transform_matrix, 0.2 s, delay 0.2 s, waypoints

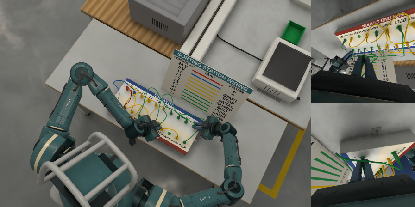R 499 -217 78, -6 65 -76, -100 -9 0, 10. L 373 -58 218, 46 -29 -84, 53 85 0, 11. Base. Camera 127 -173 1511, 25 13 -96, 49 -87 1
right matrix: 0.064 -0.996 -0.056 0.499 -0.759 -0.086 0.646 -0.217 -0.648 0.001 -0.761 0.078; gripper: 0.010
left matrix: -0.710 0.535 0.459 0.373 0.449 0.845 -0.290 -0.058 -0.543 0.000 -0.840 0.218; gripper: 0.011
base: 0.000 0.000 0.000

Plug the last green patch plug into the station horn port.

right matrix: 0.065 -0.996 -0.055 0.498 -0.764 -0.085 0.640 -0.217 -0.642 0.001 -0.766 0.067; gripper: 0.000
left matrix: -0.708 0.532 0.464 0.373 0.444 0.847 -0.292 -0.057 -0.549 -0.001 -0.836 0.218; gripper: 0.000
